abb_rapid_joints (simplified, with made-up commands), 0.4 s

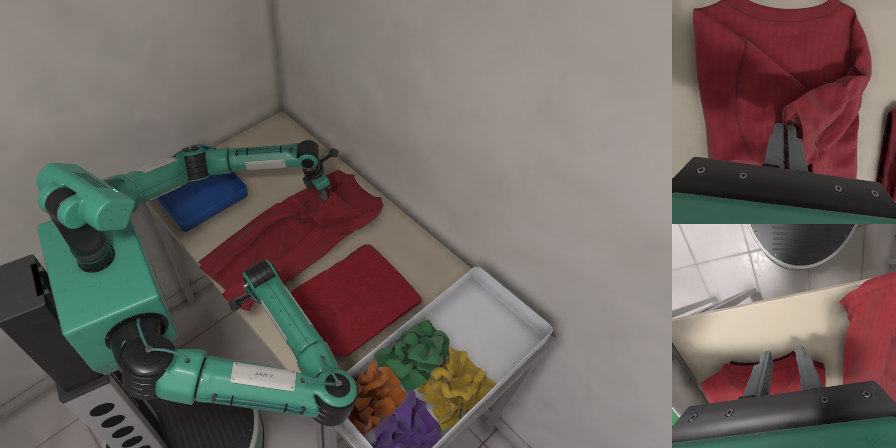R joints 75 34 -93 129 -112 89 -97, 407 -86 122, 8 1 -100, -21 98 0, 30. L joints 58 33 -55 70 59 -83 29, 752 277 79, 20 -10 -98, 1 -99 10, 3. Torso joints 690. Base. Camera 203 -864 1543, 29 54 -79, 88 -47 0
T_ROB_R: MoveAbsJ [75.0,34.5,-92.5,129.4,-111.6,89.1,-96.6], v10, fine, tool0;
T_ROB_R: g_MoveTo 29.8;
T_ROB_L: MoveAbsJ [58.5,32.7,-54.6,70.0,59.1,-82.6,29.0], v10, fine, tool0;
T_ROB_L: g_MoveTo 3.1;
Set_torso [689.8];
Set_base [0.0,0.0,0.0];

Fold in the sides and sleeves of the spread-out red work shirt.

T_ROB_L: MoveAbsJ [56.6,33.5,-50.7,63.6,64.6,-76.7,19.3], v100, fine, tool0;
T_ROB_L: g_MoveTo 2.0;
